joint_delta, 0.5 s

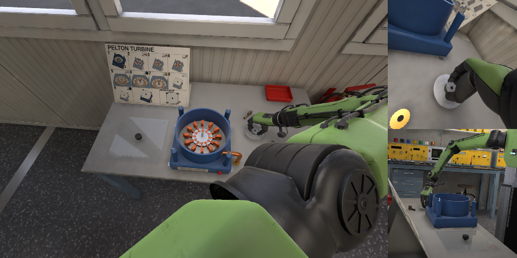R joints -55 77 80 16 70, 270 -548 28, 0 0 -100, 99 15 0, 25, tips 15 25 124, 24 64 125, 6 67 125, -10 42 58. Torso joints 722. Base. Head -37 57. Camera 106 -43 724, 43 -33 -84, -61 -80 0

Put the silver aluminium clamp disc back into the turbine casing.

R499500499501500485t502521494i498489496m500490496r500501498 T553 B500500500
